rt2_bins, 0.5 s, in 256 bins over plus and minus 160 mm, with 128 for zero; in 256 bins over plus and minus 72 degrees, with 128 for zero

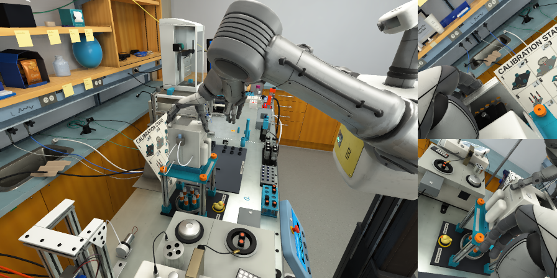R 512 -221 357, 0 0 -100, 34 94 0, 39, tips 14 23 134, 26 79 135, 6 79 135, -11 44 71. L 660 -20 383, 7 1 -100, -100 -2 -7, 104, tips 7 25 127, 26 -119 130, 7 -116 132, -10 -117 130. Base. Camera 383 707 731, 23 -86 -46, -96 -27 3

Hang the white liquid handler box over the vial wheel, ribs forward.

0 128 128 128 128 128 128 158 128 128 128 128 128 128 128 128 128 128 128 128 128 128 128 128 128 128 0 127 140 117 127 112 116 127 113 118 127 116 118 128 128 128
